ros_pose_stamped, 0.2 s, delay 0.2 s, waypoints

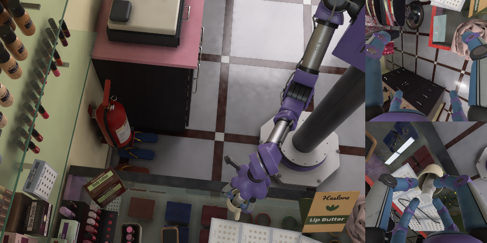R 723 -166 147, 21 1 -98, -61 79 -13, 54, tips 0 -38 178, 36 0 178, 0 36 178, -37 0 178. L 474 417 483, 54 20 -82, -13 -94 -31, 195, tips 0 110 179, 110 0 179, 0 -110 179, -110 0 179. Camera 1099 -205 1555, -33 -20 -92, -57 82 2
right_pose: {position: {x: 0.7234, y: -0.1664, z: 0.1474}, orientation: {x: -0.326, y: 0.939, z: -0.031, w: 0.103}}
right_gripper: {position: 0.0543}
right_thumb: {thumb_x: 0.0000, thumb_y: -0.0376, thumb_z: 0.1782}
right_index: {index_x: 0.0365, index_y: -0.0005, index_z: 0.1782}
right_middle: {middle_x: -0.0002, middle_y: 0.0363, middle_z: 0.1784}
right_ring: {ring_x: -0.0367, ring_y: -0.0003, ring_z: 0.1782}
left_pose: {position: {x: 0.4738, y: 0.4165, z: 0.4826}, orientation: {x: -0.948, y: 0.105, z: -0.271, w: 0.134}}
left_gripper: {position: 0.1954}
left_thumb: {thumb_x: 0.0000, thumb_y: 0.1098, thumb_z: 0.1788}
left_index: {index_x: 0.1099, index_y: 0.0000, index_z: 0.1788}
left_middle: {middle_x: 0.0000, middle_y: -0.1099, middle_z: 0.1788}
left_ring: {ring_x: -0.1099, ring_y: 0.0000, ring_z: 0.1788}

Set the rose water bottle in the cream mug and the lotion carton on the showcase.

right_pose: {position: {x: 0.7207, y: -0.1687, z: 0.1646}, orientation: {x: -0.325, y: 0.939, z: -0.032, w: 0.104}}
right_gripper: {position: 0.0567}
right_thumb: {thumb_x: 0.0000, thumb_y: -0.0376, thumb_z: 0.1792}
right_index: {index_x: 0.0384, index_y: -0.0005, index_z: 0.1784}
right_middle: {middle_x: -0.0002, middle_y: 0.0382, middle_z: 0.1785}
right_ring: {ring_x: -0.0385, ring_y: 0.0001, ring_z: 0.1782}
